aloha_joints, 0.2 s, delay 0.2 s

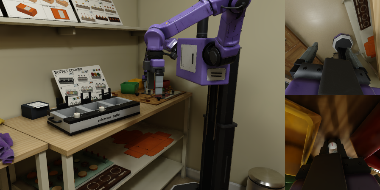R joints 134 64 -59 69 40 -50 16, 142 -763 24, 0 0 -100, -99 17 0, 29. L joints 168 35 2 114 -21 -71 37, 441 340 270, 0 0 -100, 0 -100 0, 94. Torso joints 843. Base. Camera 739 1235 472, -26 -94 -24, -96 26 1
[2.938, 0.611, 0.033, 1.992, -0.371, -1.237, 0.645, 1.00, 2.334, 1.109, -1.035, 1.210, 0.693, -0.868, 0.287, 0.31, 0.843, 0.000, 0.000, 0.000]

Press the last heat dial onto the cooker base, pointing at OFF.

[2.937, 0.613, 0.031, 1.990, -0.372, -1.237, 0.643, 1.00, 2.436, 0.968, -1.158, 1.336, 0.746, -0.908, 0.272, 0.00, 0.843, 0.000, 0.000, 0.000]
